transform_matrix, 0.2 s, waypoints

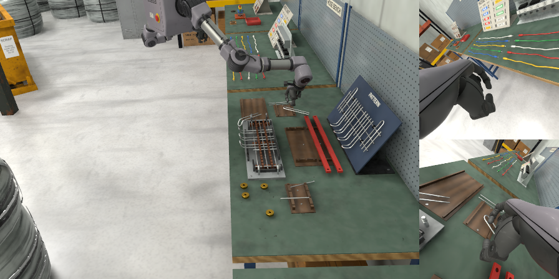R 394 -544 88, -10 -1 -99, 45 89 -5, 22, tips 15 21 109, 23 72 110, 5 43 74, -11 40 66, -27 38 59. L 420 439 192, 0 0 -100, -86 -50 0, 2, tips 15 -34 108, 22 -59 109, 5 -43 74, -11 -40 66, -27 -38 60. Base. Camera -783 -1846 955, 39 76 -52, 86 -50 -7
right matrix: -0.886 0.453 -0.103 0.394 0.456 0.890 -0.009 -0.544 0.088 -0.055 -0.995 0.088; gripper: 0.022; thumb: 0.015 0.021 0.109; index: 0.023 0.072 0.110; middle: 0.005 0.043 0.074; ring: -0.011 0.040 0.066; little: -0.027 0.038 0.059
left matrix: 0.502 -0.865 -0.001 0.420 -0.865 -0.502 -0.002 0.439 0.001 0.002 -1.000 0.192; gripper: 0.002; thumb: 0.015 -0.034 0.108; index: 0.022 -0.059 0.109; middle: 0.005 -0.043 0.074; ring: -0.011 -0.040 0.066; little: -0.027 -0.038 0.060
base: 0.000 0.000 0.000

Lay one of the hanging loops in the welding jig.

right matrix: -0.851 0.513 -0.109 0.402 0.516 0.856 0.002 -0.540 0.094 -0.055 -0.994 0.088
left ring: -0.011 -0.041 0.065
